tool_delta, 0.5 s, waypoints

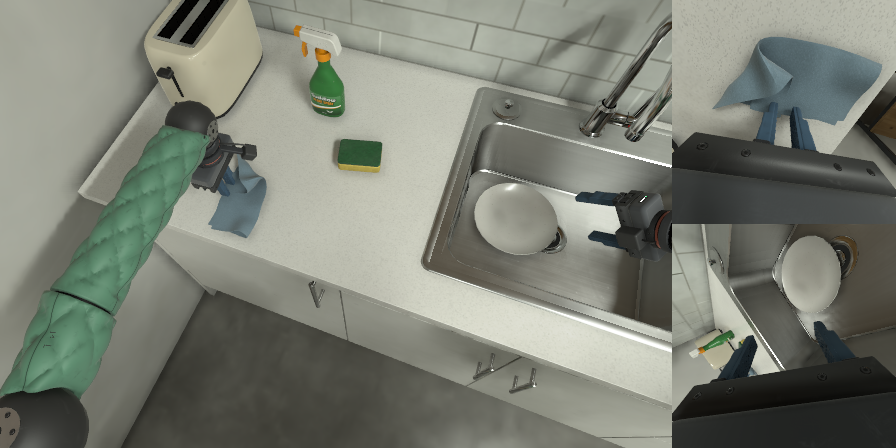R 436 752 375, -44 70 55, 44 71 -55, 80. L -284 799 497, 1 100 3, -30 3 -95, 19. Camera 1738, -5 89 44, 100 6 0

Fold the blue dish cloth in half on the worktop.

R500500499500499500500 L501500512500500500497
